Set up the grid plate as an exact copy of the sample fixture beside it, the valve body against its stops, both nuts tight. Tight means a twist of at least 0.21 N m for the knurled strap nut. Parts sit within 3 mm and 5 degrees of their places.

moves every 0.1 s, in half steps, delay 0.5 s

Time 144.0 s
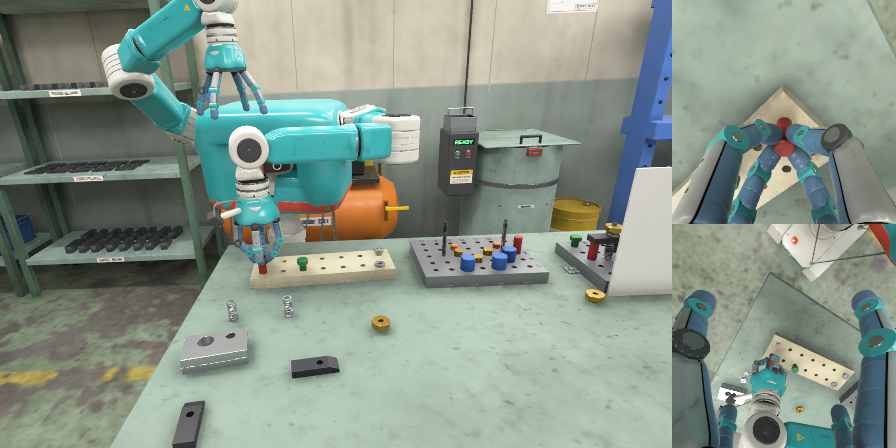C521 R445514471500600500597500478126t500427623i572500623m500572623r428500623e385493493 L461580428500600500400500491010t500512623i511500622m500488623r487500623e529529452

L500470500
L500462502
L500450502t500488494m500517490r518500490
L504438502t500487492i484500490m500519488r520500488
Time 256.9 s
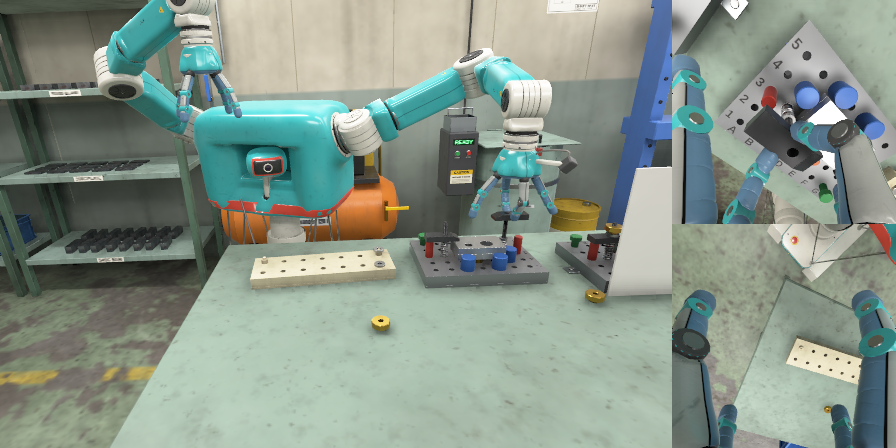C521 R433515468500600500593500464126t500427623i572500623m500572623r428500623e376493498 L585567438499600498501498400017t500516622i583500619m500485623r425500622e587502511

hold
hold
L500504500
L500512502
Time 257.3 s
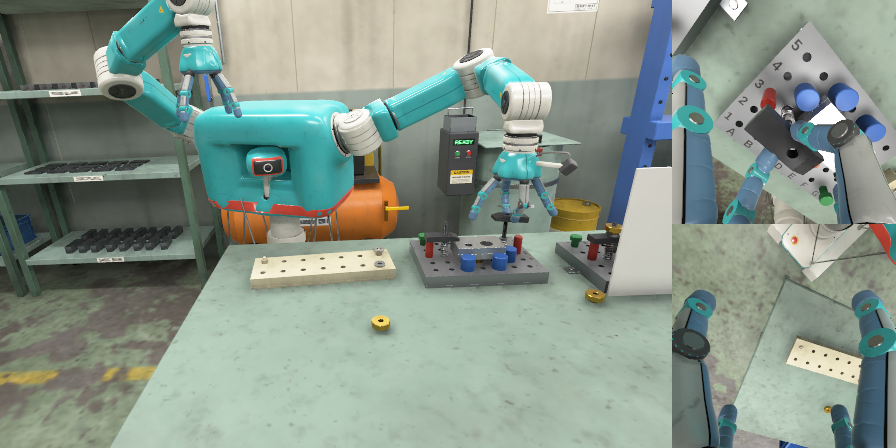C521 R433515468500600500593500464126t500427623i572500623m500572623r428500623e376493498 L585568438499600498501498400017t500516622i583500619m500485623r425500622e587502511

L500516502
L500516502
L500514500
L502512502
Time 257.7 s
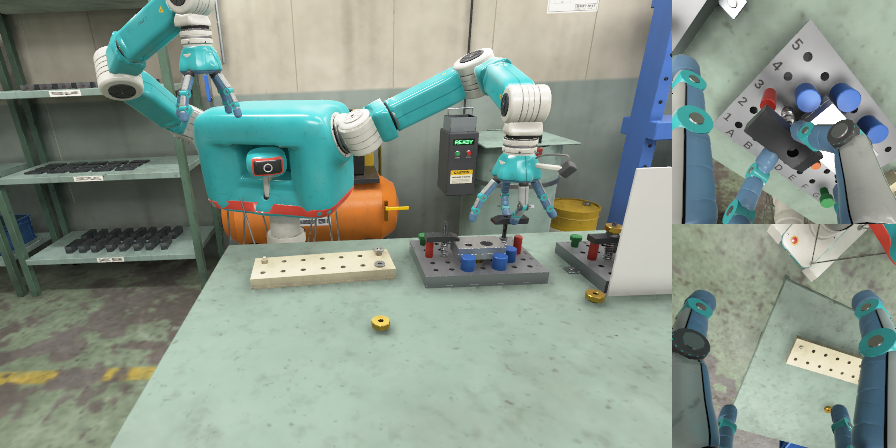C521 R433515468500600500593500464126t500427623i572500623m500572623r428500623e376493498 L585569438499600498501498400017t500516622i583500619m500485623r425500622e587502511

L502510502
L500508500
hold
hold
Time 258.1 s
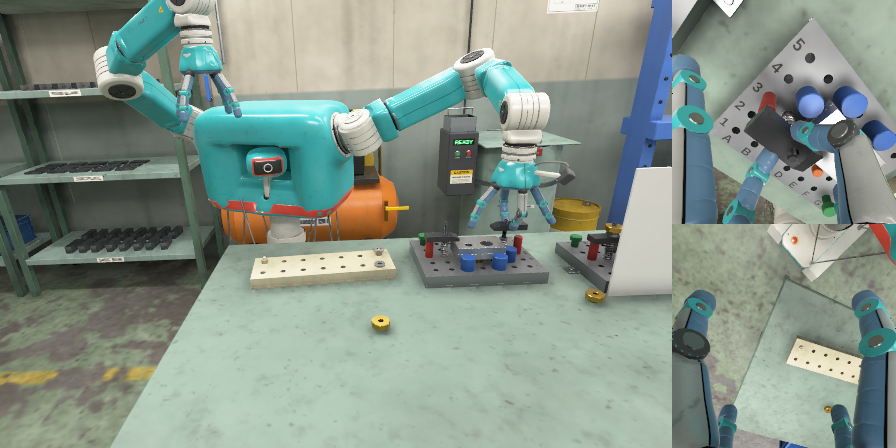C521 R433515468500600500593500464126t500427623i572500623m500572623r428500623e376493498 L585572438499600498501498400017t500516622i583500619m500485623r425500622e587502510

L500496502
hold
hold
hold
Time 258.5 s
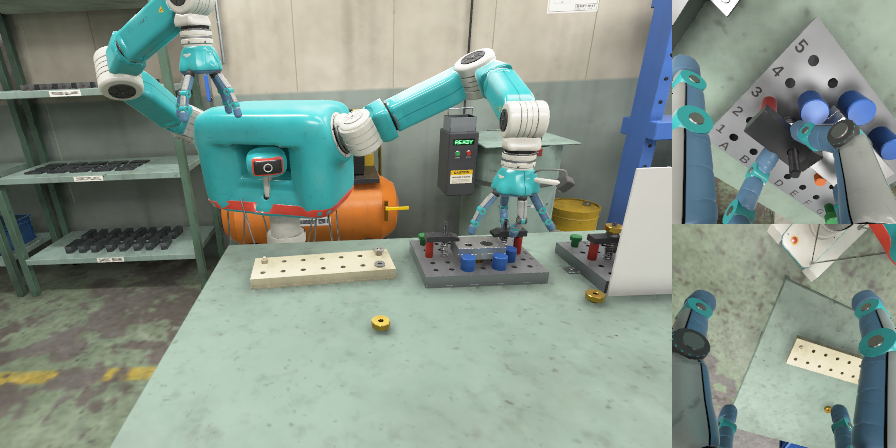C521 R433515468500600500593500464126t500427623i572500623m500572623r428500623e376493498 L585575438499600498501498400017t500516622i583500619m500485623r425500622e587503509

L500498500
hold
L500500502
hold
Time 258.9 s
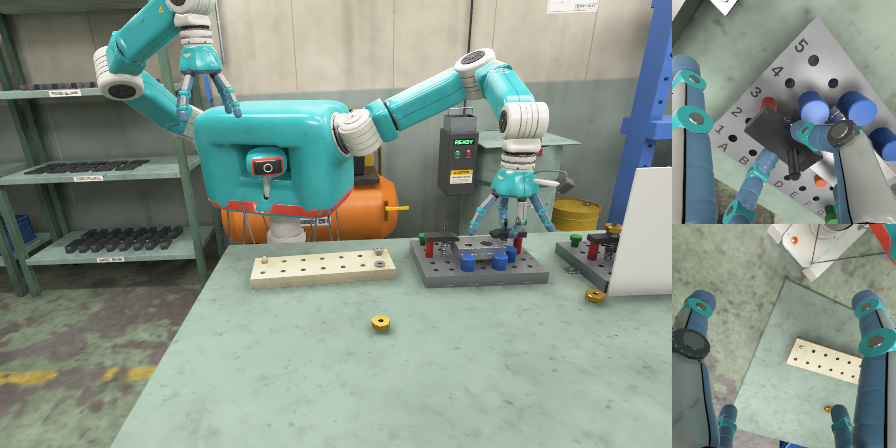C521 R433515468500600500593500464126t500427623i572500623m500572623r428500623e376493498 L585575438499600498501498400017t500516622i583500619m500485623r425500622e587503510

L500498502
hold
hold
Lt500488494m500518490
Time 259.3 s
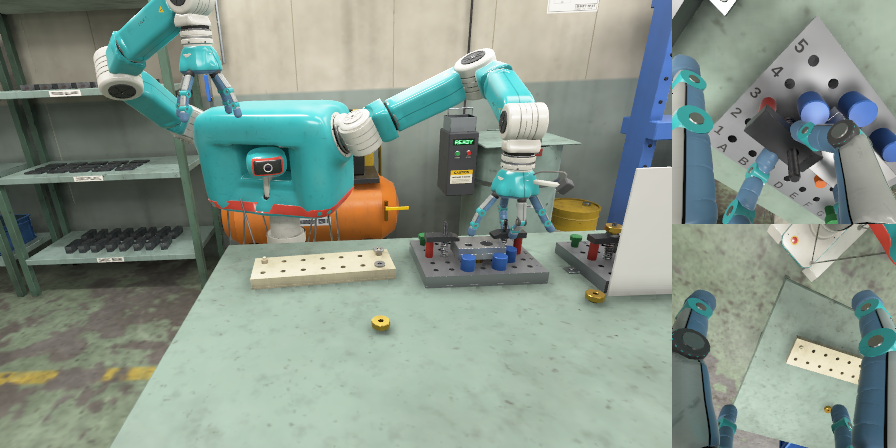C521 R433515468500600500593500464126t500427623i572500623m500572623r428500623e376493498 L585576438499600498501498400017t500516622i583500619m500485623r425500622e587503509

Lt500499500i501500500m500501500
Lt500501500m500499500
Lt500502500m500497500
Lt500503499m500497499
Lt500508500i504500498m500491500r494500497
